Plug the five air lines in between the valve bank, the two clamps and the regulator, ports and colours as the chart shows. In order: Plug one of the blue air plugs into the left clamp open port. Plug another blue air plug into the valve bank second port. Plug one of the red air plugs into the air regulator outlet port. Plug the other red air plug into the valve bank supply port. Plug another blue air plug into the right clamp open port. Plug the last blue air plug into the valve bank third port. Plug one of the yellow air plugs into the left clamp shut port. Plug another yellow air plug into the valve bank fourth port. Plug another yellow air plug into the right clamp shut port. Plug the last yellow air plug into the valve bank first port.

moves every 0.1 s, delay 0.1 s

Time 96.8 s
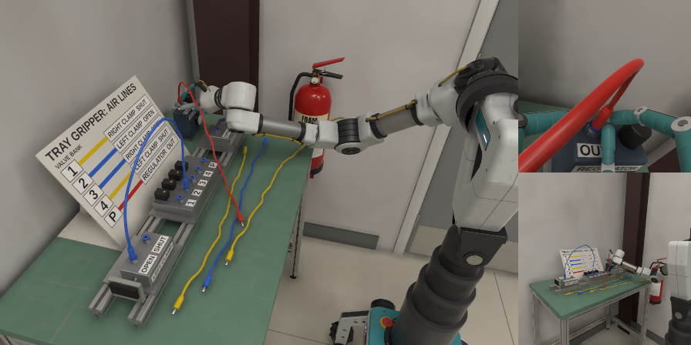C539 R438652537428538558563501577018t500481698i511510698m491509697e574658498

Rt500498501i505501501m493501502
R503498498t500502501
R512496494m496500501e507504506
R524493489i500499500e515509508
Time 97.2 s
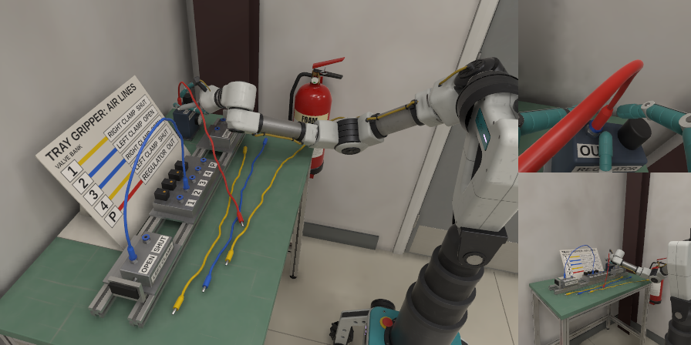C539 R438651537428538558563501577030t500478699i518512699m484511699e574658498

R538487482502498500500e525515511
R547482477505495500500e534519513
R544479474513487501500e546517526
R535478474522477502500
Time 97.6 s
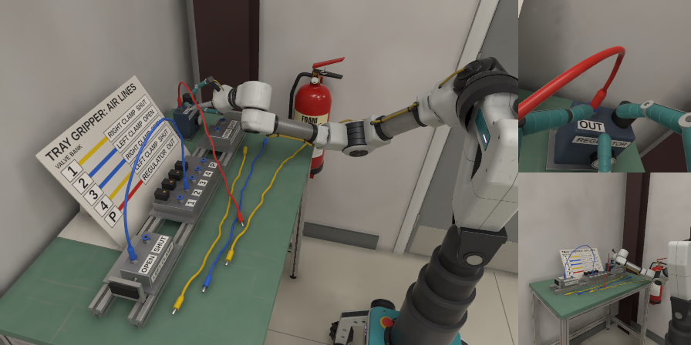C539 R450648532426536557561499580031t500479699i518511699m481511700e581662501

R525477474528470504500
R519476473529466506500m501500500
R514476471528465508500e557483551
R511476469526465509500e551477547
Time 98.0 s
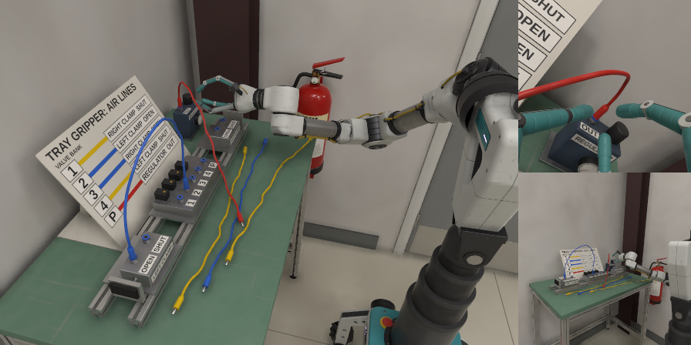C539 R457638521408516535530472591030t500479699i518511699m481511700e604663519

R508477467525466511500e542476539
R506478465525467512500e532480529
R505480463525468514500
R504482461525469515500
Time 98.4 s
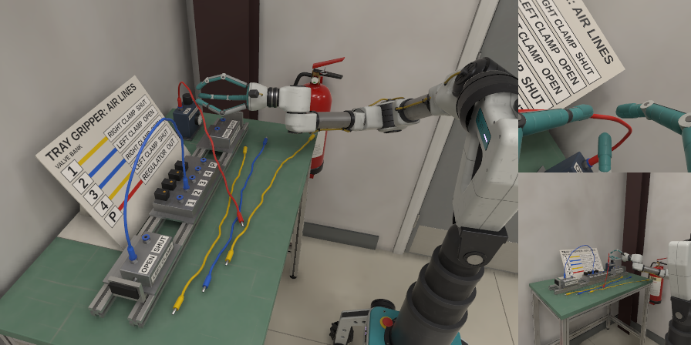C539 R459631510400500505505452587030t500479699i518511699m482511700e613658528

R503483458526470517500
R503485456528472518500
R503490453530473519500
R503492451531474519500
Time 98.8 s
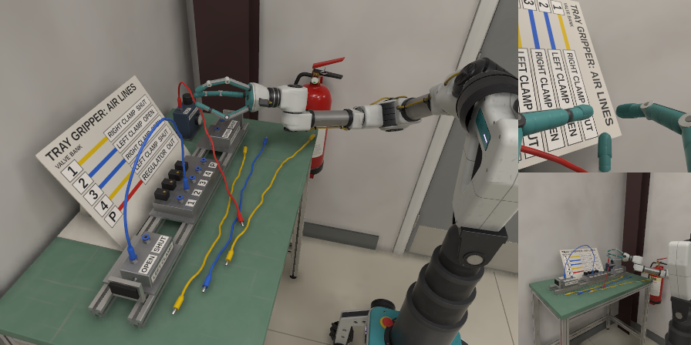C539 R460625495405486471490427568030t500479699i518511699m482511700e615657529

R504496450533475519500
R505498450534476519500
R506501452535476518500
R507504453535476517500
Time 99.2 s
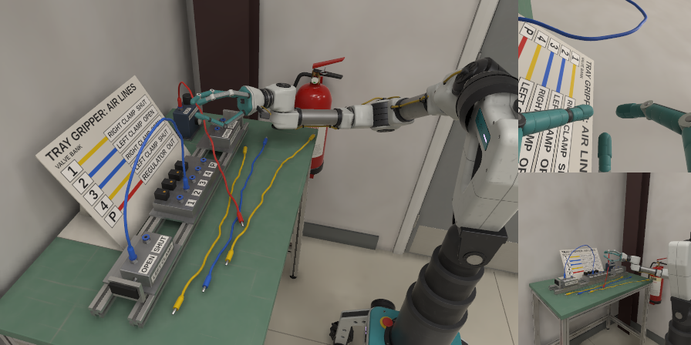C539 R462624474423484438496404529030t500479699i518511699m482511700e605655527

R508507455535475516500
R509510457535475515500
R509512459534473514500
R510515461534472513500
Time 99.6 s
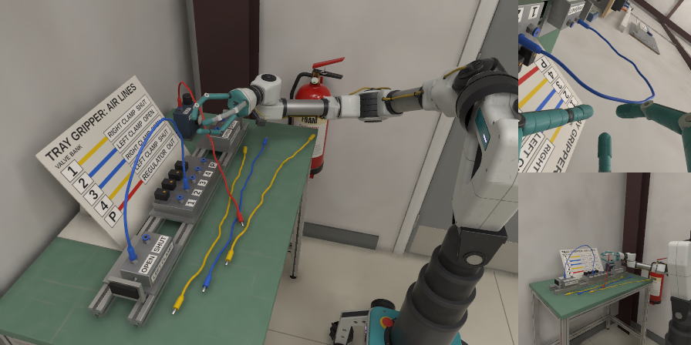C539 R466627461443498418509401496030t500479699i518511699m482511700e597648528

R511517464532470513500
R512519466531469513500
R513520469529468513500
R513520471528467514500
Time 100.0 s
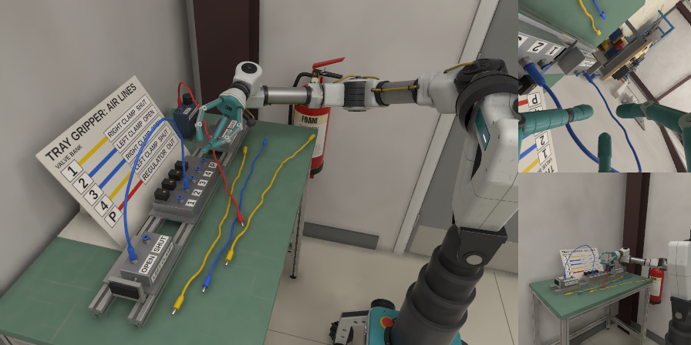C539 R471635448471523407531410468030t500479699i518511699m482511700e582637526

R513521474527466515500
R514521476526465515500
R514522478525465516500
R515522480523465517500
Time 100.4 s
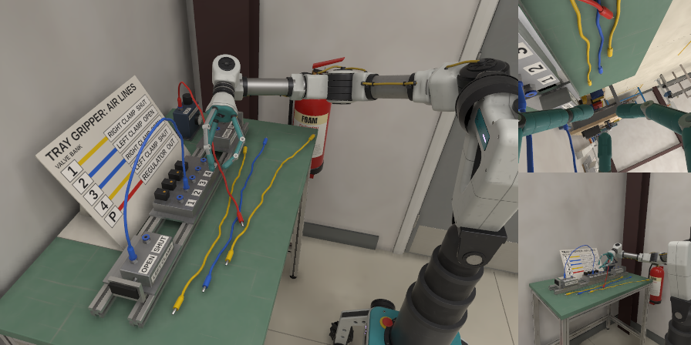C539 R478645439503551414562432462030t500479699i518511699m482511700e563624515

R515522482522465519500
R516521483522465520500
R516521485522465521500
R516521486521466522500
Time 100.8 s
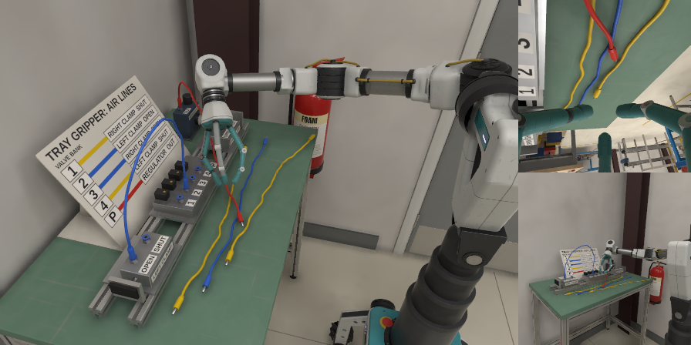C539 R484654435519572434587457478030t500479699i518511699m482511700e555615507

R516522488520467524500
R517522489520468525500
R517521490520469527500
R517521491519470528500
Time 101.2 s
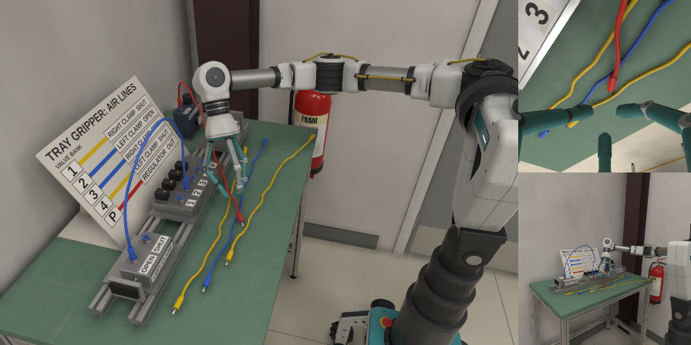C539 R488662434518588456598481502030t500479699i518511699m482511700e554612506

R515522493515475524500
R512522495511481519500
R508516496506489511500
hold
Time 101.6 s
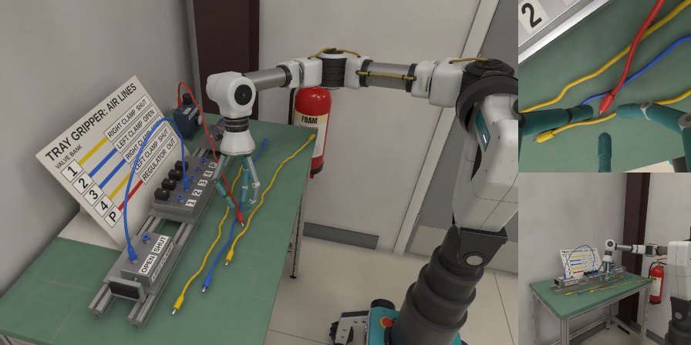C539 R492671433501597476595506529030t500479699i518511699m482511700e556609510

R502502498
hold
hold
hold
hold
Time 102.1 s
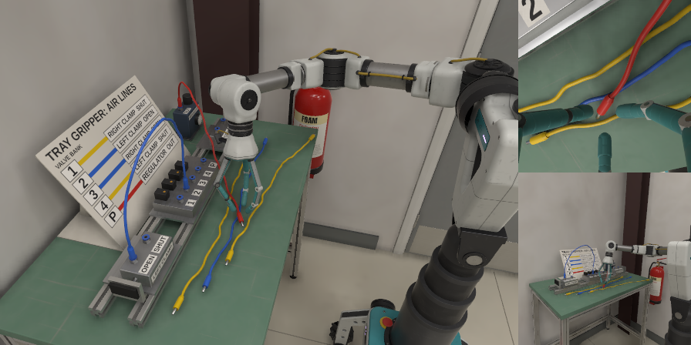C539 R492672433500597476595507531030t500479699i518511699m482511700e556610511

R502502498502500504500t500503500i498499500m503498500
R502505497503499509500t500504499i495497499m505497499
R503510497503499511500t500512496i484491494m516491494
R503513497502499511500t500501500i499499500m502499500
R502517498i504502502m496502502
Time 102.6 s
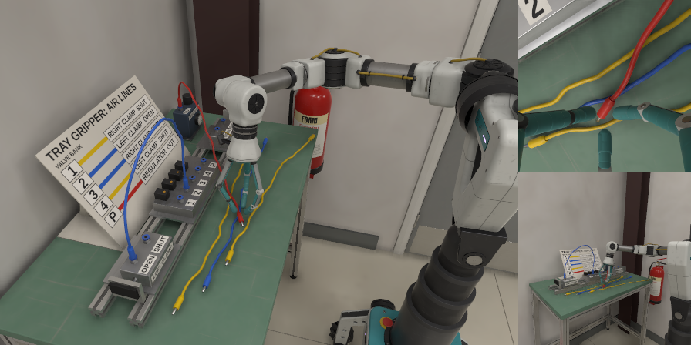C539 R492674433492597479594514532008t500488697i508505696m492505696e558610513

R501518498501500504500
R501516499501500502500t500498501m496502501
R501514499
hold
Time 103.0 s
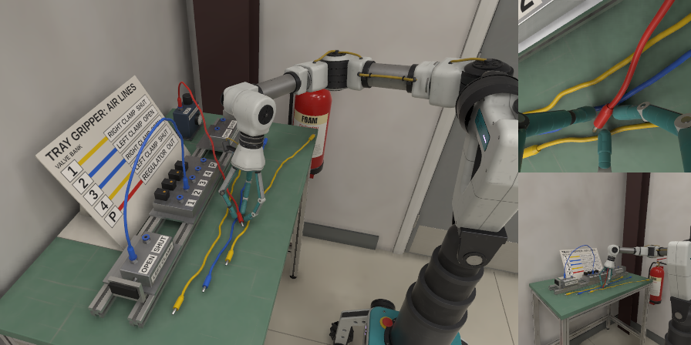C539 R492679433488597480593519532022t500482699i515509699m485509700e559612514

hold
Ri502502502
Ri503503502
hold
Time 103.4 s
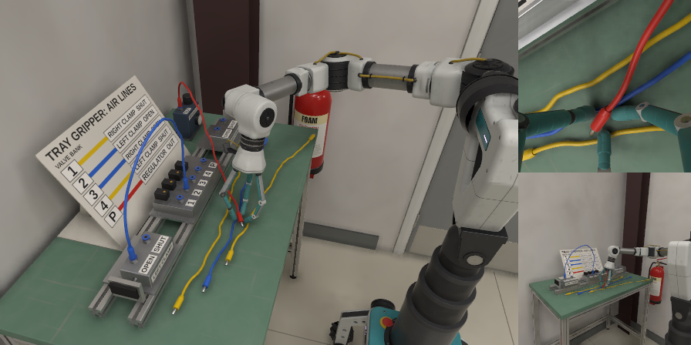C539 R492680433487597480593519532022t500482700i513507698m484508699e559613514

Ri504504503
Rt500505500i499500502m504498500
Ri498500502
R501504498t500505500i498499501m505498500
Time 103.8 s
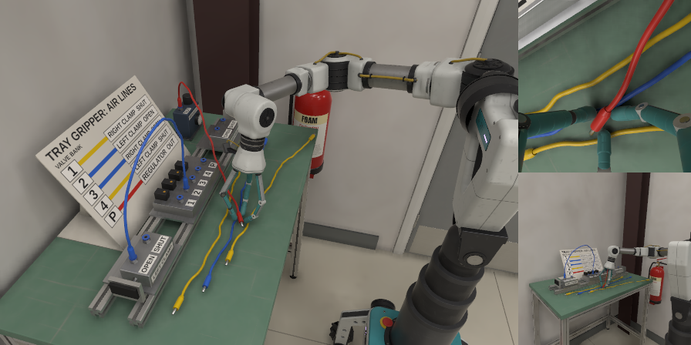C539 R492680433487597480593519532017t500484700i512506698m487508700e559613514

R501504498t500502499i501501501m501499500
Rt500514495i487493495m515491494
Rt500525490i474485488m529483486
Rt500533486i465479481m537478479
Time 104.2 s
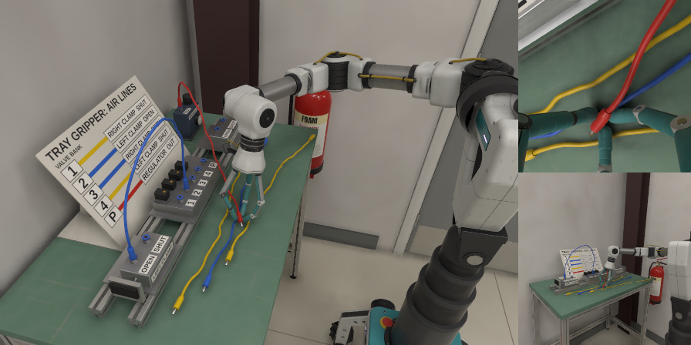C539 R491681433487597480593520532009t500486699i506506697m493506698e559613514

Rt500532486i470480482m530479481
Rm529479482
hold
hold
R503499499
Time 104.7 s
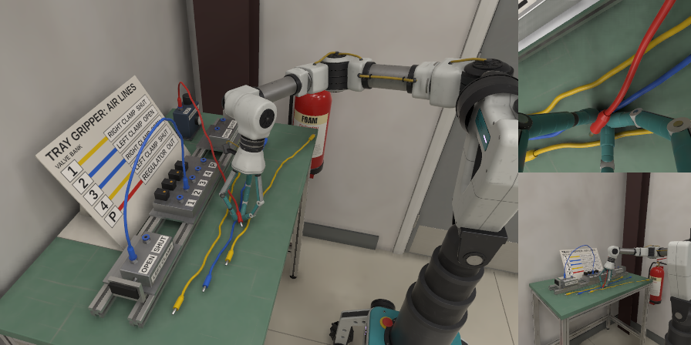C539 R491681432486597480593520532005t500487698i504505696m496506697e560613514

R503495499
R502489499
R501484499t500528489i475482486m526481485
R500480499t500522492i481486490m519485490
